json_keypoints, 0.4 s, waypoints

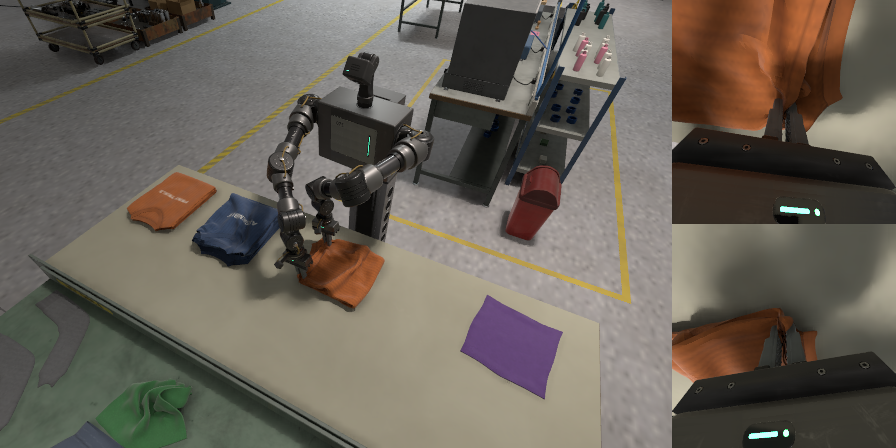R 588 56 841, -1 16 -99, 1 -99 -16, 8. L 387 47 839, 6 16 -98, 4 -99 -16, 6. Base. Camera 1239 618 2016, -59 -37 -72, -54 84 2
{"right": {"points": [589.4, 37.3, 959.5, 587.6, 70.2, 843.3, 588.0, 42.1, 838.8]}, "left": {"points": [380.2, 27.6, 957.6, 387.8, 34.3, 837.3, 386.7, 60.2, 841.5]}, "base": [0.0, 0.0, 0.000]}

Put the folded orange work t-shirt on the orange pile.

{"right": {"points": [590.0, 51.0, 1019.4, 587.8, 81.9, 902.8, 588.2, 57.5, 898.9]}, "left": {"points": [378.0, 48.8, 1021.2, 387.8, 49.1, 900.9, 386.7, 75.0, 903.7]}}
